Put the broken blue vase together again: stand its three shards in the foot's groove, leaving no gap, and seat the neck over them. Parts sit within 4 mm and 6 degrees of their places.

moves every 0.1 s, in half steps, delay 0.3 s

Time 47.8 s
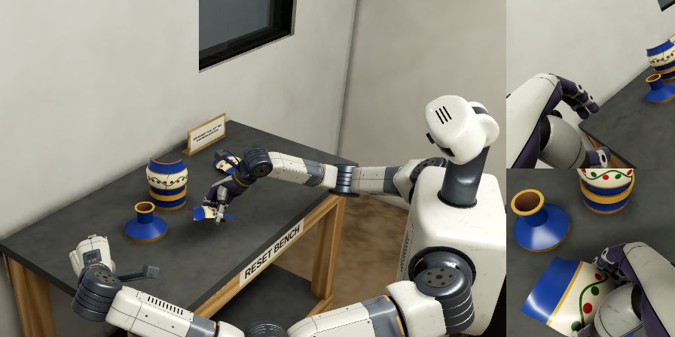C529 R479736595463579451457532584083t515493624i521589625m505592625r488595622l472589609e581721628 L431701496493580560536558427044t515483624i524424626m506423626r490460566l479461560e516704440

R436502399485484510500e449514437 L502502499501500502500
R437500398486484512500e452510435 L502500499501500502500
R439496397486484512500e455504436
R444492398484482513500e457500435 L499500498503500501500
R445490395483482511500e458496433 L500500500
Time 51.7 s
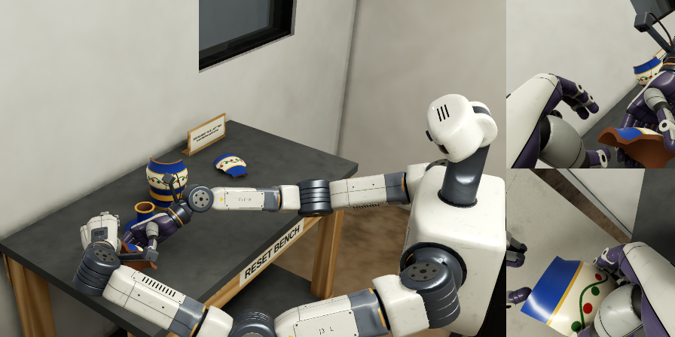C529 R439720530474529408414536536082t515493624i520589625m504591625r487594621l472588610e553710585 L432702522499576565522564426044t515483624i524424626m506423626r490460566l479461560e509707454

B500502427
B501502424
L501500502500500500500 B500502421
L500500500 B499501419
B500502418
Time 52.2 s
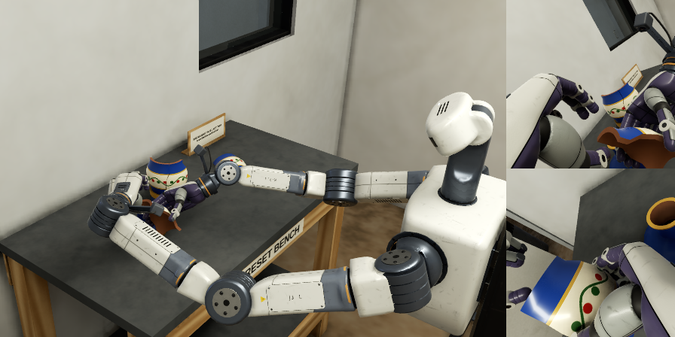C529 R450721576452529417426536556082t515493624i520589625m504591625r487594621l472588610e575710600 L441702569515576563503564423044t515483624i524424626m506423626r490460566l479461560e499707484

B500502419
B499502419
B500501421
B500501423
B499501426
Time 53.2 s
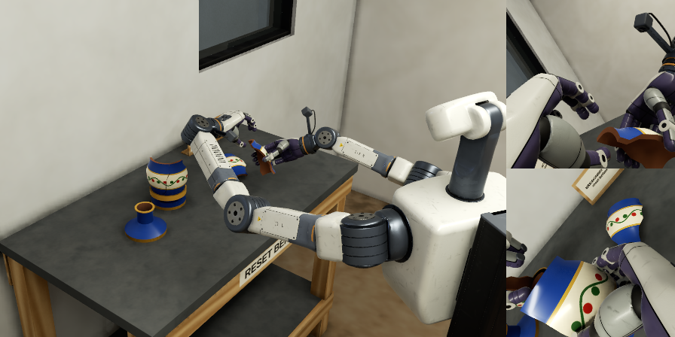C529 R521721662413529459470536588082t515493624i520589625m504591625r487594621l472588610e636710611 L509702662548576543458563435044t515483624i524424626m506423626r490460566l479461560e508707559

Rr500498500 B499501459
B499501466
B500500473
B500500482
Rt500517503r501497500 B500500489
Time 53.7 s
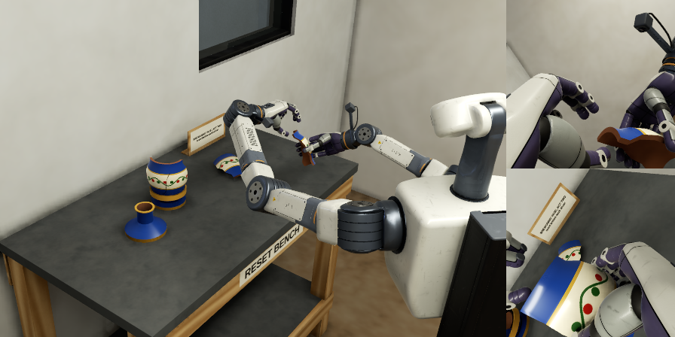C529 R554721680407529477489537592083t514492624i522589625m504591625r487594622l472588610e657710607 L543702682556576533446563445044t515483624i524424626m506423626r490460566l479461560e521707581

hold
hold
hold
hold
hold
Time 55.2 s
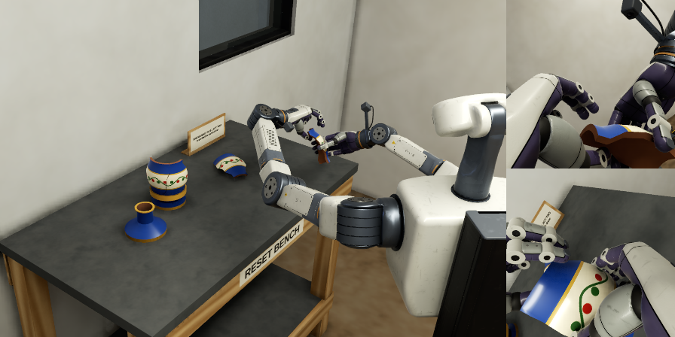C529 R565721683406529483494536593083t515492624i521589626m504591625r487594622l472588610e664710604 L562710689559575528442564450042t515482624i524425626m506424626r490460566l479461560e532709589

Lt500496500i500504500m500504500r500500501
Lt500496500i500504500m500504500r500500501l501500500
Lt500495500i500504500m500505500
Lt500495500i500504500m500505500
Lt500496500i500504500m500505500
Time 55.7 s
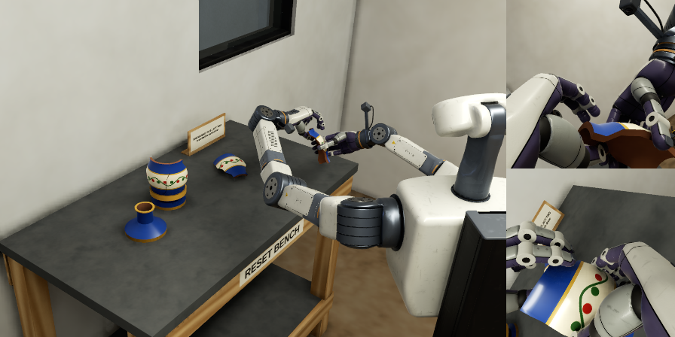C529 R565721683406529483494536593083t515492624i521590626m504591625r487594622l472588610e664710604 L562711689559575528442564450030t515476625i524430625m506430625r490460566l478461559e532709589

Lt500496500i500504500m500505500
Lt500496500i500504500m500505500
Lt500496500i500504500m500505500
Lt500495500i500504500m500505500
Lt500495500i500504500m500505500
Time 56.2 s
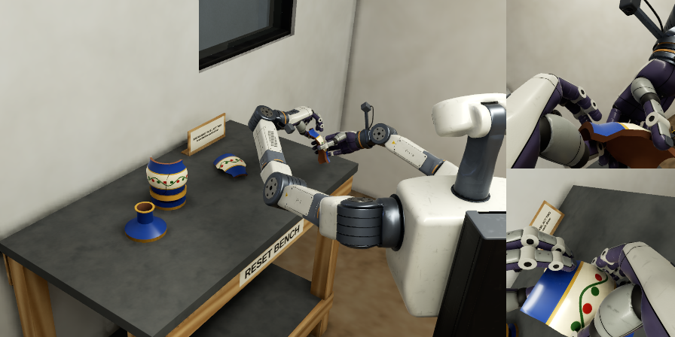C529 R565721683406529483494536593083t515492624i521590626m504591625r487594622l472588610e664710604 L562711689559575528442564450016t515469624i524437625m506438625r490460566l479461559e532709589

Lt500497500i500505500m500505500
Lt500501500i500505500m500505500
Li500505500m500501500
Li500505500
Lt500493499i500501500m500502499r500500499
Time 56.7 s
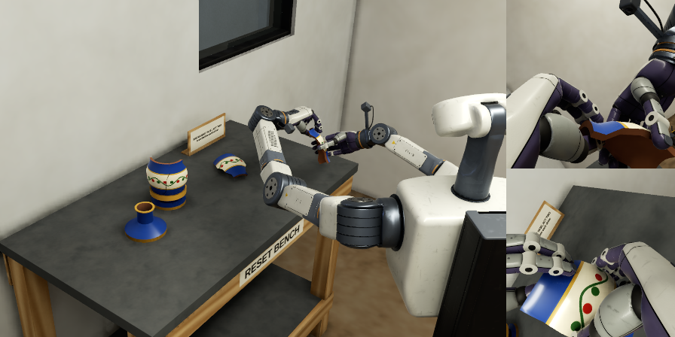C529 R565721684406529483494536593083t516492624i521590626m504591625r487594622l472588610e664710604 L562711689559575528442564450005t515465625i524443625m506445626r490460566l479461559e532709589

Lt500488497i499502499m500505498r500500497l500500499
Lt501483494i498504497m500507496l500500497
Li498506497m499508496r500500497
Ri499490500m501497500 Lt501484495i499507497m499509496r500500497l501499497
Lt501485495r500500497
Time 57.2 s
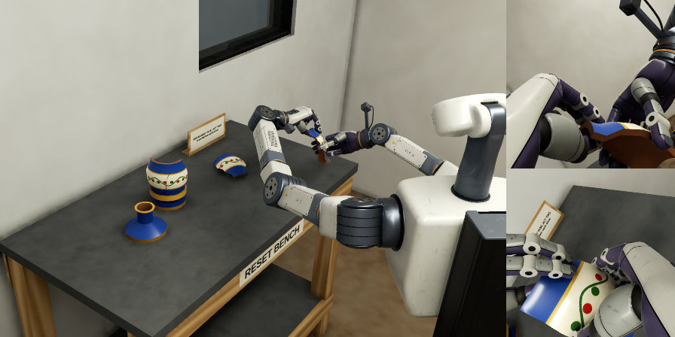C529 R565721683406529483494536593083t516492624i521590626m504591625r487594622l472588609e664710604 L562711689559575528442564450003t515464625i524446626m506446626r490460565l479461559e532709589

Lr500500497l501499498
Lr500500497l500500498
hold
Lr500499497l500500498
Rt499509502i499495500m500499500r500498500l500501500
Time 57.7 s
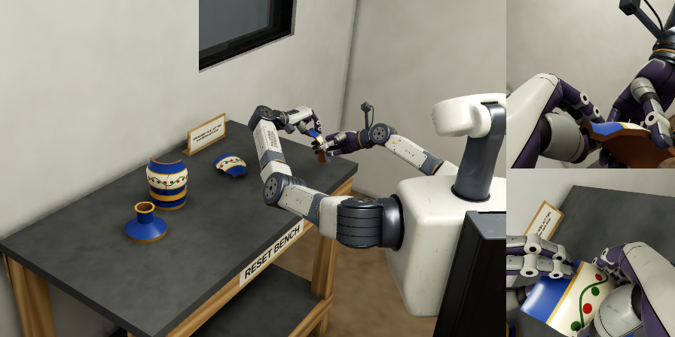C529 R565720683406529483494536593083t516492624i521589625m505591626r487593622l472589609e664710604 L562711689559575528442564450002t515464625i524447625m506447625r490460560l479460555e532709589

Rt500499500i500499500m500500501r500499500l500499500
Rt500498499i500502500m500502500r500502500l500502499 Lr500499499l500499499
Rt500497499i500504500m500504500r500505500l500504499
Rt500494497i500513500m500515499r500513500l500512495
Rt499486492i500522495m500519497r500517497l500518491 Lt502484495r499499499l500499499
Rt499491495i500516495l500514492
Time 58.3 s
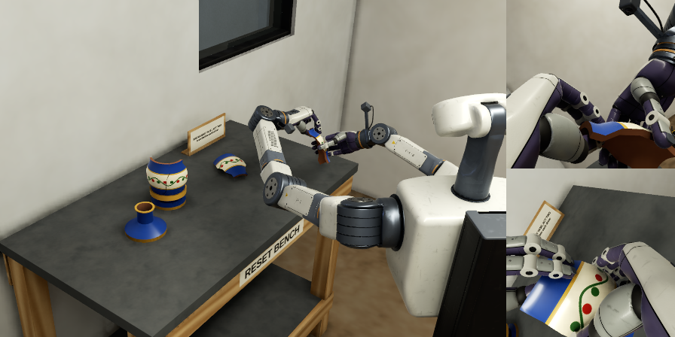C529 R565721684406529483494536593087t516489623i521591625m505592626r487594622l472589609e664710604 L562711689559575528442564450002t515464625i524447625m506447625r490459557l479459552e532709589

Rt499499500i500506497m499507498l500509495
Rt501504502i500503498m499502499r500501499
Rt501504502
hold
hold
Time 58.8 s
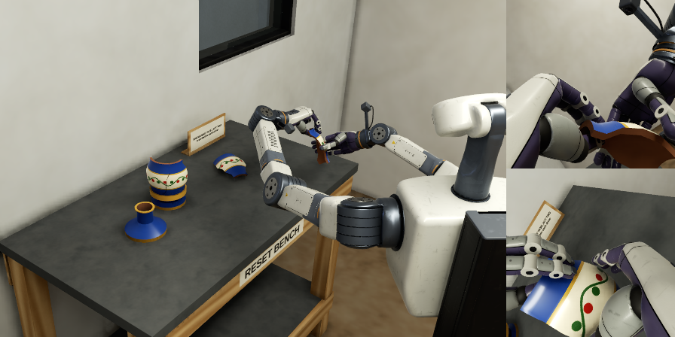C529 R565720683406529483494536593096t515480619i521608623m504611623r487612619l472608600e664710604 L562711689559575528442564450002t515464625i524447625m506447625r490458556l478458551e532709589

R507498501t499500500
R519494503e522494506
R535488507e539488510
R551480510e547492509
R561478512
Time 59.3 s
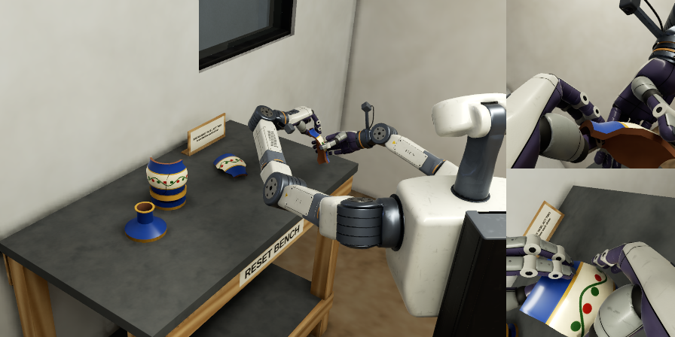C529 R566720684406529483494536593096t515483620i520607623m504611623r487612619l472609599e664710604 L562711689559575528442564450002t515464625i524447625m506447625r490458556l478458551e532709589

R564480509
R552484505 L489498500501498502500
R529494501 L470496499502494506500
L445494498504492509500
R499502498 L423494492505488513500
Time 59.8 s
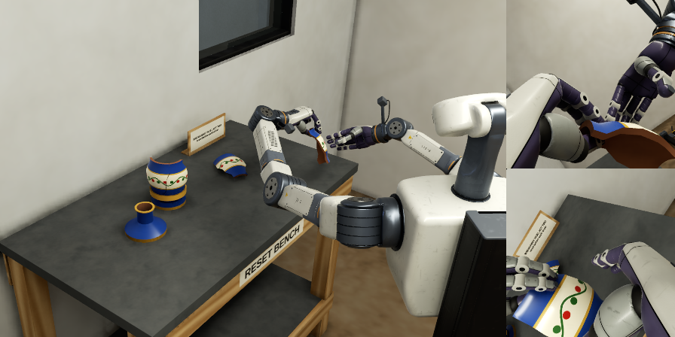C529 R579716686406529483495536593096t515483620i520607623m504611623r487612619l472609599e675708606 L562711689559575528442564450002t515464625i524447625m506447625r490458556l478458551e532709589

L410494486504486516500
L400494478505484517500
R501500497 L393492474506484519500
R501500497 L386494473506484519500
L386494473505484517500
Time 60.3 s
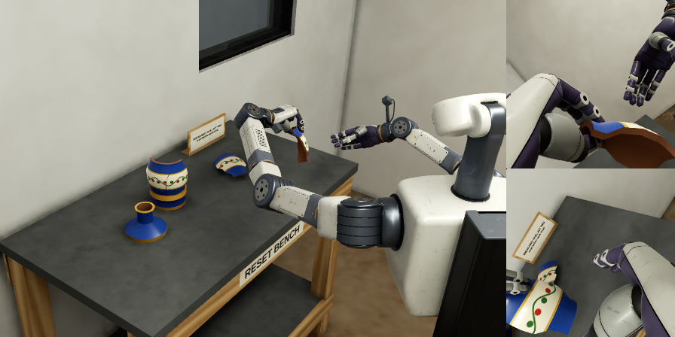C529 R582715686406529483494536593096t515483620i520607623m504611623r487612619l472609599e678709606 L545710688548580536440560447002t515464625i524447625m506447625r490458556l478458551e525709586

L389492471505484517500e451486464
L390492469505486517500
R501500497 L391494466505486517500
L393500465505484517500
L393500463505484517500
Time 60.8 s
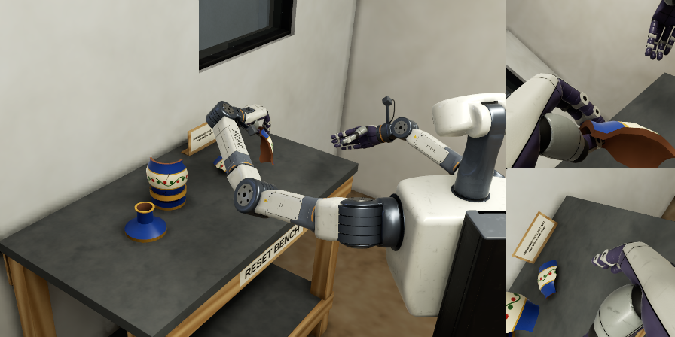C529 R582716686406529483494536593096t515483620i520607623m504611623r487612619l472609599e679709606 L516708681529584546439553441002t516464625i524447625m506447625r490458556l478458551e513707577

R502500499 L393498463507484519500
R502502499 L398494466507484519500
L399494468506482521500
L397494468507480523500
L401496469507480523500
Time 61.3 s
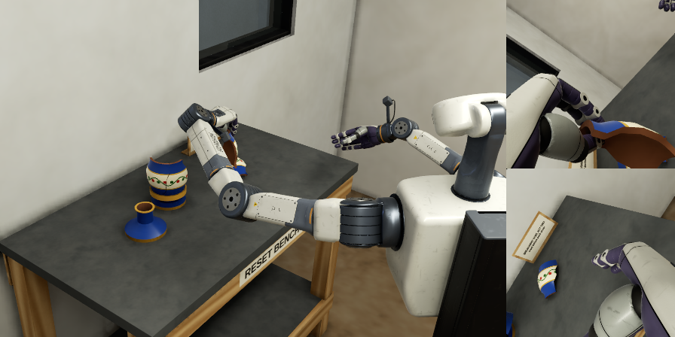C529 R582716685406529483494536593096t515483620i520607623m504611623r487612619l472609599e679709606 L488708673509584553439547436002t516464625i524447625m506447625r490458556l478458551e503705568

R499500498 L418498473506482521500
L440498479504486516500
L458502487
L473504492500496504500
L488502496
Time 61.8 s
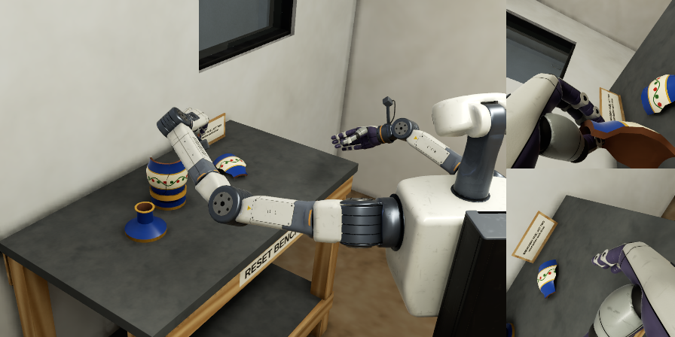C529 R582716685406529483494536593096t515483620i520607623m504611623r487612619l472609599e680710606 L463707665485581557442540429001t516464625i524447625m506447625r490458556l478458551e497703560

hold
Ri501504498
hold
hold
hold
L493510492503504501500
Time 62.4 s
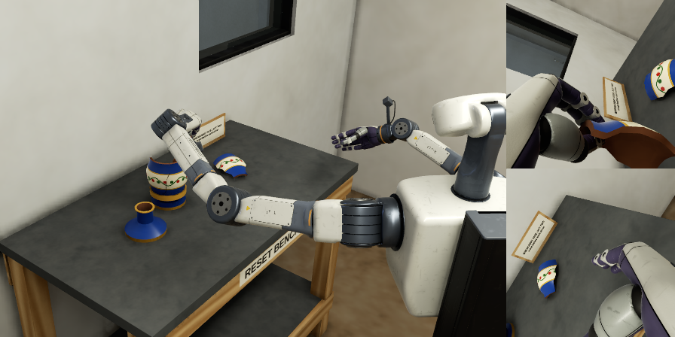C529 R582716685406529483494536593096t515483620i521608623m504611623r487612619l472609599e680710606 L458707664481580557443538427001t516464625i524447625m506447625r490458556l478458551e496702559

L484520483504506500500
L479528480503506501500
L480528482
L487528488500504500500
L493526492
L497518497500502500500
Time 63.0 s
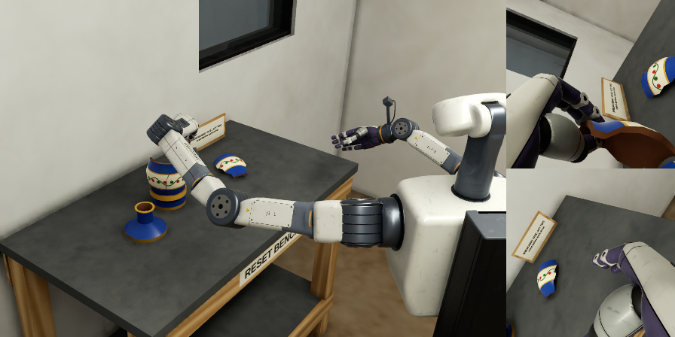C529 R582716685406529483494536593096t515483620i521607623m504611623r487612619l472609599e680710606 L456710661483579559441539430001t516464625i524447625m506447625r490458556l478458551e496703557

L500512500500502500500
L502506499
hold
hold
L500498500
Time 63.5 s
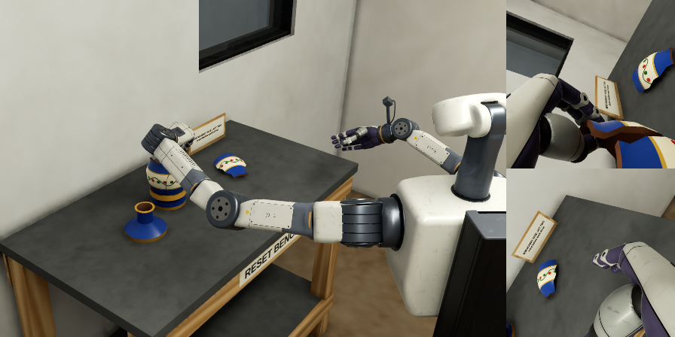C529 R582716685406529483494536593096t515483620i521607623m504611623r487612619l472609599e680710606 L454716659484579559439539431001t516464625i524447625m506447625r490458556l478458551e496705557

hold
L500500500i498505498m499509495r500499500
L497504499
L497506499
hold
L500504500
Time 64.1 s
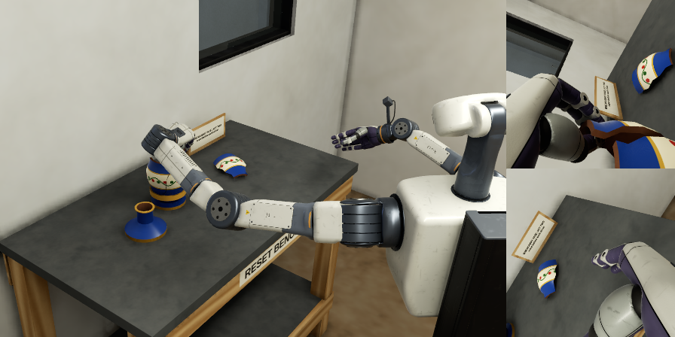C529 R582716685406529483494536593096t515483620i521608623m504611623r487612619l472609599e680710606 L454716659484579559439539431002t516464625i524447625m506447625r490458556l478458551e496705557

L501506502
L503508501
L501508502e496498495
L500508500e496500495
Lt500485495i499507498
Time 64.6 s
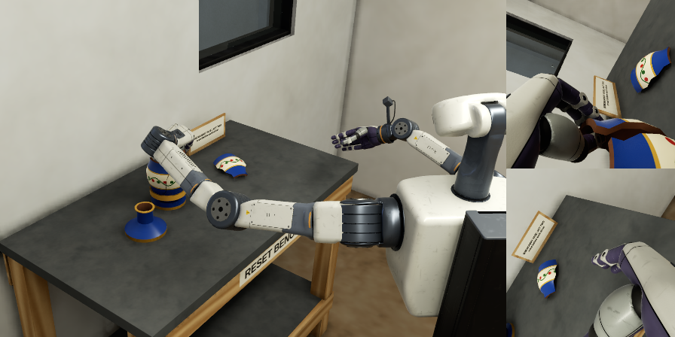C529 R582716685406529483494536593096t515483620i521608623m504611623r487612619l472609599e680710606 L454718659484579559439539431001t516464625i523446625m505448625r490457556l478458551e496705557

hold
hold
L500498500
L497492499
L497490499
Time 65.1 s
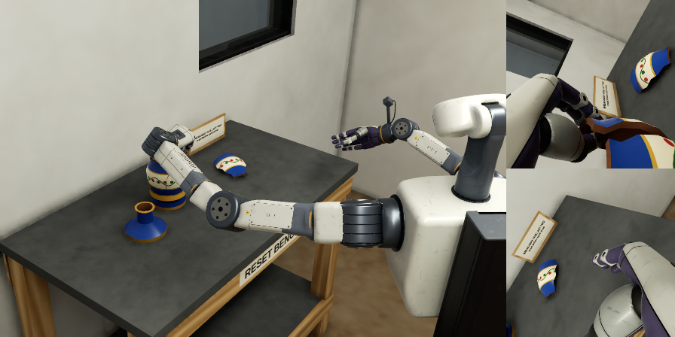C529 R582716685406529483494536593096t515483620i521608623m504611623r487612619l472609599e680710606 L454718660484579560439540431001t515463625i524446626m505448625r490457556l478458551e496705556

hold
hold
hold
hold
L497502499500504500500
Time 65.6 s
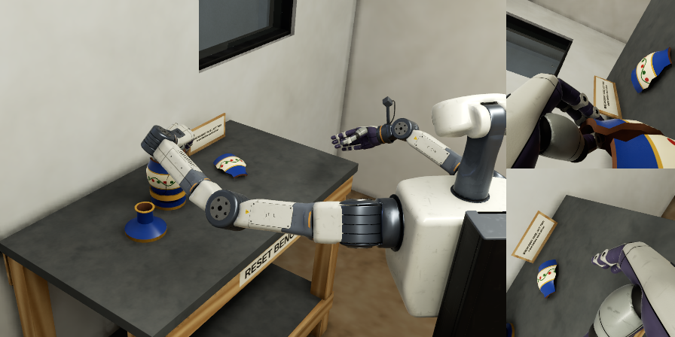C529 R582716685406529483494536593096t515483620i521608623m504611623r487612619l472609599e680710606 L454717659484579559439539431001t515464625i524446626m505448625r490457556l478458551e496704556

L498502494499510498500
L499502496
L499502498
Ri500504498 L500506500
L500508500
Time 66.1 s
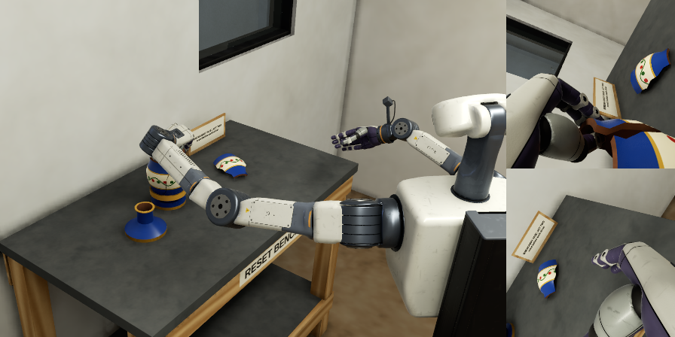C529 R582716685406529483494536593096t515483620i521608623m504611623r487612619l472609599e680710606 L453717659486579560437539433001t515464625i524446626m505448625r490457556l478458551e496703558

L500508500
L500506500
hold
hold
Lt500484494m500508496
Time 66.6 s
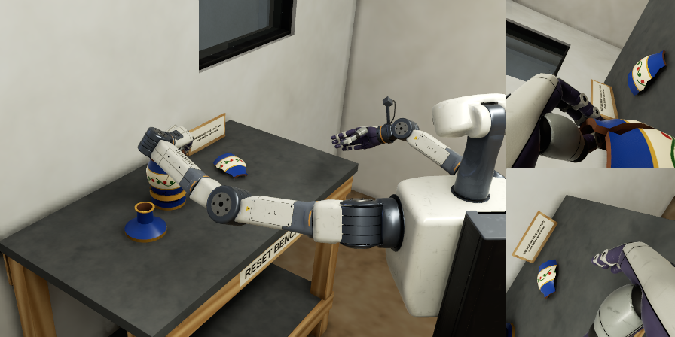C529 R582716685406529483494536593096t515483620i521608623m504611623r487612619l472609599e680710606 L453719659487579560436540434001t515464625i524446626m505448625r490457556l478458551e496702559

hold
hold
L500504500498506501500
L500506500497510499500
L504506500497510499500
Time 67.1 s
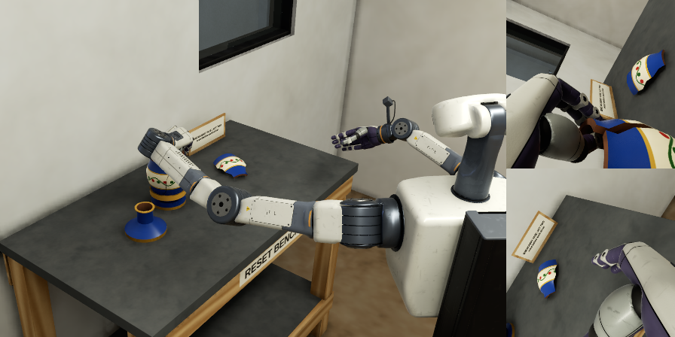C529 R582716685406529483494536593096t515483620i521608623m504611623r487612619l472609599e680710606 L453719659487579560436540434001t515464625i524446626m506448625r490457556l478458551e496702559

L506508498498508501500
L505508496
L501506497500502500500
hold
hold
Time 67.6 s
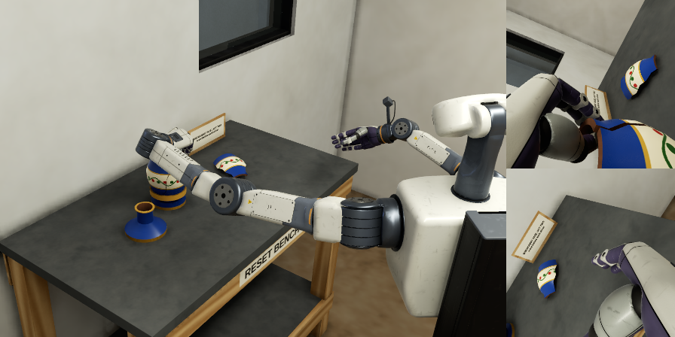C529 R582716685406529483494536593096t515483620i521608623m504611623r487612619l472609599e680710606 L454721659491580559432539438001t515464625i524446626m506448625r490457556l478458551e498698562

hold
Lt499492498i499504499m500504499
Lt501500500i500500501m500501500
Lt500502500i500498500m500498500
L499502498t500504499i500495499m500496499
Li500494500m500496500
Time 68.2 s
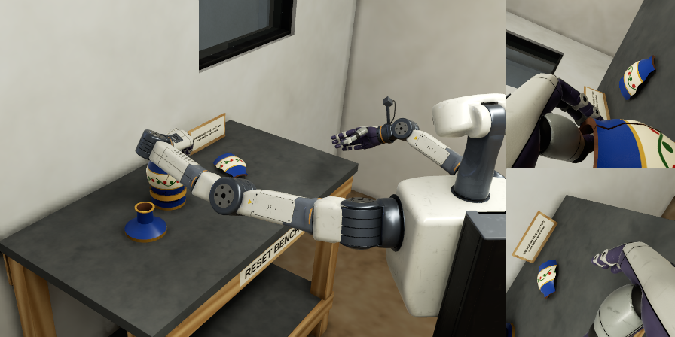C529 R582716685406529483494536593096t515483620i521608623m504611623r487612619l472609599e680710606 L454721658492580559432539438002t515464625i524446626m506447626r490457556l478458551e498698563

Lt500502500i500497500m500497500
Lt500499500i500498500m500497500r500502503l500501503
Lm500497500r500503504
Lr500502506l501502506
L497500497l500501503
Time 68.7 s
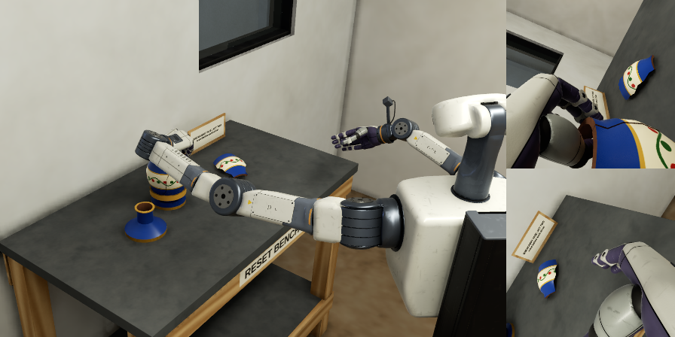C529 R582716685406529483494536593096t515483620i521608623m504611623r487612619l472609599e680710606 L454722658492580559432539438011t515468624i524440626m506443625r490457556l478458551e498698562

Ll500500503
Lt499500500r500500502l500500502
L500498500500502500500t499501500i500499500m500499500r500500502
L501496502r500500502
L500492500t500505500i500495500m500495500r500500502l501500501
